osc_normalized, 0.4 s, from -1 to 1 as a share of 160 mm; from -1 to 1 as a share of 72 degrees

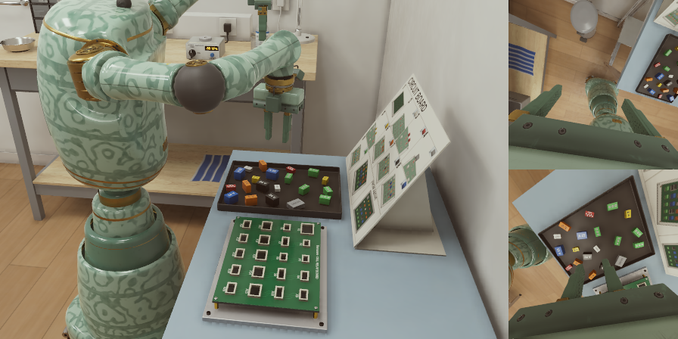R 474 -174 155, -1 0 -100, 94 -34 -1, 33. L 428 211 317, 0 0 -100, 0 -100 0, 110. Base. Camera 461 -1265 654, -3 88 -48, 100 4 0

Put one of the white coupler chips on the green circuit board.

[0.025, -0.043, -0.303, -0.003, -0.001, -0.493, 0.40, 0.000, 0.000, 0.000, 0.000, 0.000, 0.000, -1.00, 0.000, 0.000, 0.000]
